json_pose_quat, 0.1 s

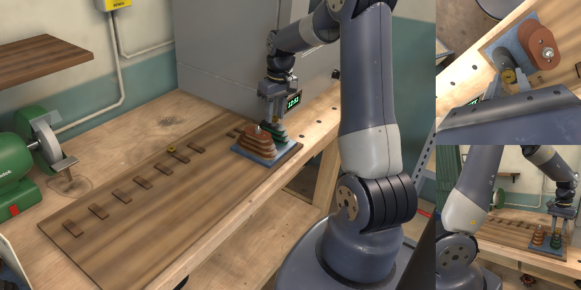R 435 -251 987, 0 0 -100, 30 95 0, 33. Base. Camera -35 562 1536, 53 -62 -58, -76 -65 0
{"arm": {"position": [0.435, -0.251, 0.987], "rotation": [0.000, -0.151, -0.989, -0.002], "gripper": 0.033}, "base": [0.000, 0.000, 0.000]}

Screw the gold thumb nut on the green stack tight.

{"arm": {"position": [0.436, -0.251, 0.987], "gripper": 0.040}}
